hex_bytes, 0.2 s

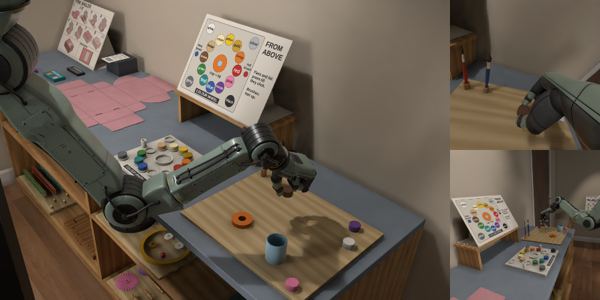R 184 722 1009, -5 97 24, 93 -5 38, 13, tips 20 34 148, 21 77 150, 9 54 76, -13 52 68. Base. Camera 831, 1 51 86, 100 -2 0

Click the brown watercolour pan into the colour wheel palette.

A526C58728888165D9FFF800800800800800800800800800800800800800800800
